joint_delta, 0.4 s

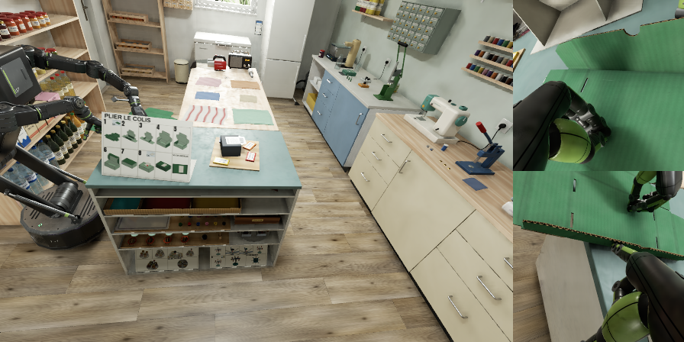R joints 86 48 -99 114 -108 61 -150, 426 -142 916, -19 -17 -97, 73 64 -26, 87, tips 15 -12 123, 26 140 102, 6 40 64, -10 38 59, -21 37 54. L joints 76 18 -90 58 102 -45 -33, 604 23 877, 0 -2 -100, -44 90 -2, 0, tips 14 -46 122, 21 -50 125, 5 -49 125, -13 -51 121, -27 -53 109. Torso joints 443. Base. Camera 1001 -1381 1701, 21 75 -63, 98 -17 12

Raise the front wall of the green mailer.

R516438494461518515517502t500500500i503505494m500500500r500500500l501500500 L494498496493496502497501t506474486i498517492m500508496r500500500l499500500
